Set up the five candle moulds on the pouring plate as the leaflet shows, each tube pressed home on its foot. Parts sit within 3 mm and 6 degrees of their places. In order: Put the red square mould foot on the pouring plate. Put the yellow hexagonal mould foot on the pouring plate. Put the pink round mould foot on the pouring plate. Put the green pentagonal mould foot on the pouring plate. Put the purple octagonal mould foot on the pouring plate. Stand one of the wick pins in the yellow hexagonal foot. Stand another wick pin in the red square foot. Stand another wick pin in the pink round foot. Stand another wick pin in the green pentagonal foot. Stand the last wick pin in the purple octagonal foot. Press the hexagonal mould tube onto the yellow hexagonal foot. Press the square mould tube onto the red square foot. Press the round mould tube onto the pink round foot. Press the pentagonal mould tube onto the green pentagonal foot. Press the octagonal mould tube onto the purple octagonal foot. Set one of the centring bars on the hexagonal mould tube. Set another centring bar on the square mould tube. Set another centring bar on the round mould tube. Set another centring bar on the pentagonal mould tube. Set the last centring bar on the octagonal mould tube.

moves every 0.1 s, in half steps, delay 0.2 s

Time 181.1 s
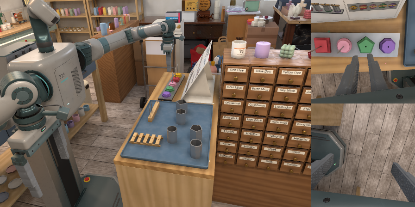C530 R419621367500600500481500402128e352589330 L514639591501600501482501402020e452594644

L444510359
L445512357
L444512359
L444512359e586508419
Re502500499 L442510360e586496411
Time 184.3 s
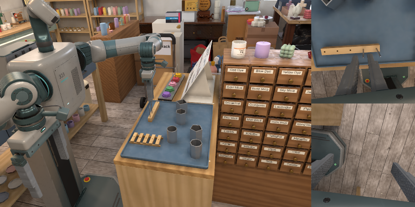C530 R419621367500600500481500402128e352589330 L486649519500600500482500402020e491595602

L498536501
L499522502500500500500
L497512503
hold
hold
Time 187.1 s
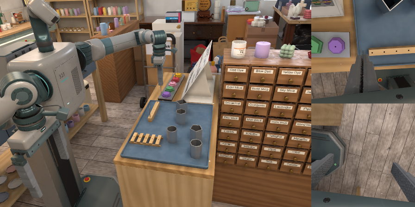C530 R419621367500600500481500402128e352589330 L501644556500600500482500402003e469594631

L545498628
L541496618
L536494605
L529496586
L524500566
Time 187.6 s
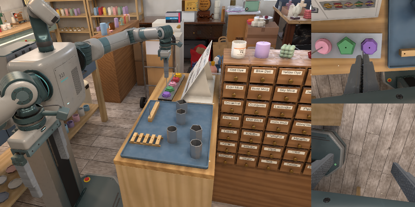C530 R419621367500600500481500402128e352589330 L510644581499600500482499402003e456594642

L513504543
L506504522
L501502511
L499500504
hold
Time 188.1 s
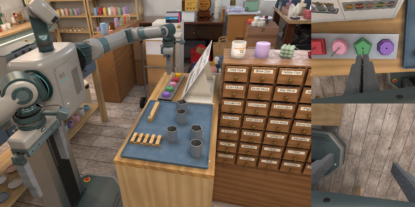C530 R419621367500600500481500402128e352589330 L515644591500600500482500402003e451594645

hold
hold
hold
L498498499
hold
L499498498
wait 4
L498502501
L498506501
L498512501
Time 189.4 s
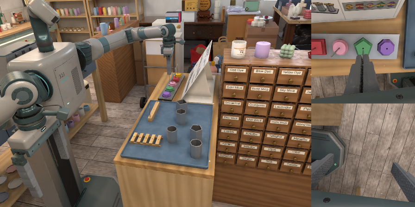C530 R419621367500600500481500402128e352589330 L515644591500600500482500402003e451594645

L498514499
L498514499
L498514499
L498514501
L498514501
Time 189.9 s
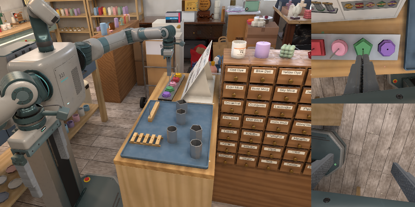C530 R419621367500600500481500402128e352589330 L515647591500600500482500402003e451594645

L498514501
L498512499
L498512499
L498512499
L498514499
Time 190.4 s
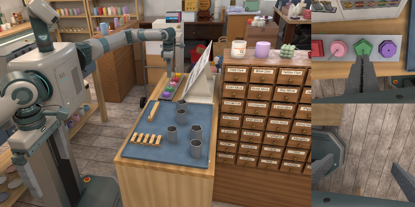C530 R419621367500600500481500402128e352589330 L515650591500600500482500402003e450595645

L498514501
L498514501
L498514501
L498514499
L498512499
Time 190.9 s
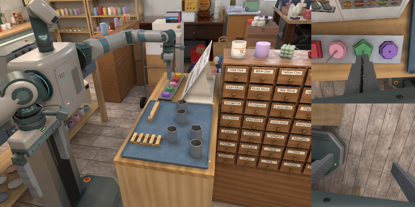C530 R419621367500600500481500402128e352589330 L515653591500600500482500402003e450596645

L498508499
hold
hold
hold
L498498501500500500517
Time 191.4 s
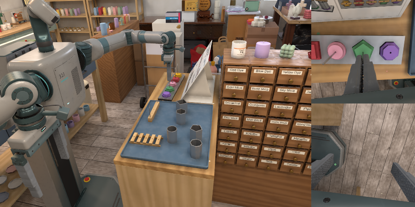C530 R419621367500600500481500402128e352589330 L515655591500600500482500402003e450597645

hold
hold
hold
hold
L498488499
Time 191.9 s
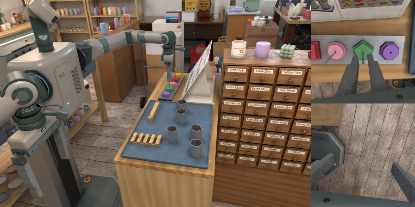C530 R419621367500600500481500402128e352589330 L515655591500600500482500402020e450597645

L498472499
L498446499
L495422495
L486412474
L475416448
